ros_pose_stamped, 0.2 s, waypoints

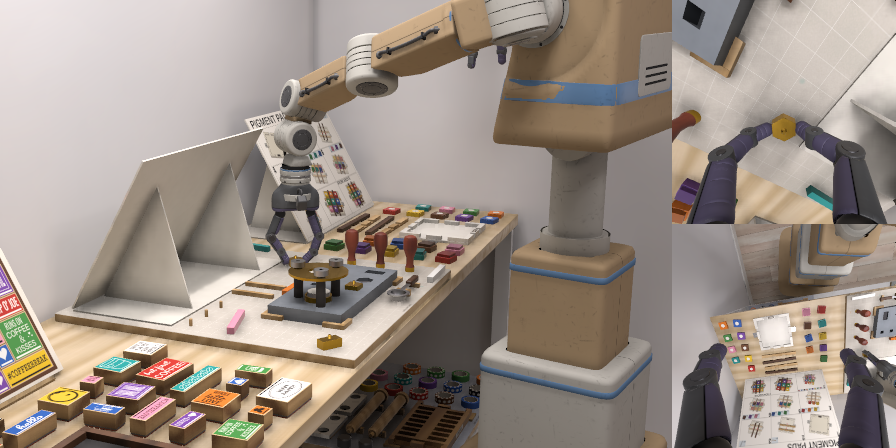R 287 -196 401, 0 0 -100, 0 100 0, 126, tips 0 -74 146, 0 74 147. L 487 211 33, 0 0 -100, 68 73 0, 23, tips 0 20 146, 0 -20 146. Base. Camera -598 1701 540, 54 -81 -23, -83 -56 1
right_pose: {position: {x: 0.2869, y: -0.1964, z: 0.4007}, orientation: {x: -0.001, y: -1.000, z: 0.000, w: 0.001}}
right_gripper: {position: 0.1261}
right_thumb: {thumb_x: 0.0000, thumb_y: -0.0744, thumb_z: 0.1461}
right_index: {index_x: 0.0000, index_y: 0.0736, index_z: 0.1467}
left_pose: {position: {x: 0.4873, y: 0.2112, z: 0.0326}, orientation: {x: 0.365, y: 0.931, z: 0.000, w: 0.000}}
left_gripper: {position: 0.0233}
left_thumb: {thumb_x: 0.0000, thumb_y: 0.0202, thumb_z: 0.1459}
left_index: {index_x: 0.0000, index_y: -0.0197, index_z: 0.1464}
base: {forward: 0.0000, left: 0.0000, turn_left: 0.000}

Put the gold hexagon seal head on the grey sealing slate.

right_pose: {position: {x: 0.2867, y: -0.1957, z: 0.4009}, orientation: {x: -0.001, y: -1.000, z: 0.000, w: 0.001}}
left_pose: {position: {x: 0.4861, y: 0.2129, z: 0.0346}, orientation: {x: 0.369, y: 0.929, z: 0.001, w: -0.001}}
left_gripper: {position: 0.0072}
left_thumb: {thumb_x: 0.0000, thumb_y: 0.0111, thumb_z: 0.1425}
left_index: {index_x: 0.0000, index_y: -0.0028, index_z: 0.1407}
base: {forward: 0.0000, left: -0.0002, turn_left: 0.000}
